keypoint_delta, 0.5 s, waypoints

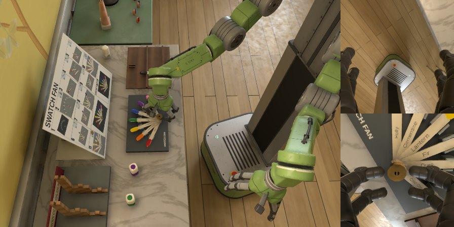R -21 1061 623, 0 100 0, -94 0 35, 33, tips 18 -24 131, 18 24 131, -18 24 131, -18 -24 130. L 256 884 234, -16 99 -3, -83 -12 55, 126, tips 18 74 147, 18 -74 147, -18 -74 147, -18 74 147. Base. Camera 1898, 1 86 51, 100 -2 0

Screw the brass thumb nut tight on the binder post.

R500500500488501504513501495t500506500i500492500m500492500r500508500 L500500501499499499499500499
